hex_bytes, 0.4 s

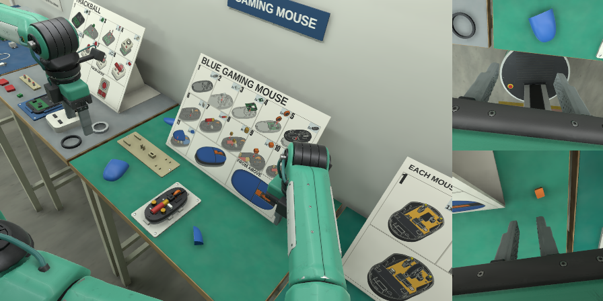R 183 625 443, -1 100 0, 78 1 -63, 25. L -326 496 626, 0 100 0, 71 0 -71, 77. Camera 1478, 5 67 74, 100 -7 0

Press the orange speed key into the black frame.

90A8F28E67FF7E063BC668008008008008008004C7
